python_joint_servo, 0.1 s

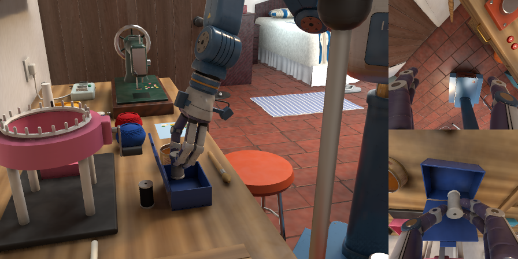R joints 140 19 110 -77 -22 2, 573 -355 94, 32 -22 -92, 58 82 0, 22, tips 0 -19 145, 12 20 146, -12 20 146. L joints 131 0 64 0 -66 90, 659 225 204, 0 0 -100, 0 -100 0, 126, tips 0 75 145, 12 -74 147, -12 -74 147. Torso joints 678. Camera 1126 38 424, -78 -50 -37, -53 85 -2
right.servo_j([2.445, 0.329, 1.917, -1.352, -0.386, 0.035])
right.gripper.move(0.022)
right.move_thumb(0.000, -0.019, 0.145)
right.move_index(0.012, 0.020, 0.146)
right.move_middle(-0.012, 0.020, 0.146)
left.servo_j([2.286, 0.000, 1.123, 0.000, -1.147, 1.571])
left.gripper.move(0.126)
left.move_thumb(0.000, 0.075, 0.145)
left.move_index(0.012, -0.074, 0.147)
left.move_middle(-0.012, -0.074, 0.147)
torso.move(0.678)

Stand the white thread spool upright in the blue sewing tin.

right.servo_j([2.433, 0.329, 1.915, -1.374, -0.381, 0.057])
right.gripper.move(0.007)
right.move_thumb(0.000, -0.011, 0.142)
right.move_index(0.012, 0.013, 0.144)
right.move_middle(-0.012, 0.014, 0.145)
left.servo_j([2.284, 0.000, 1.121, 0.000, -1.148, 1.571])
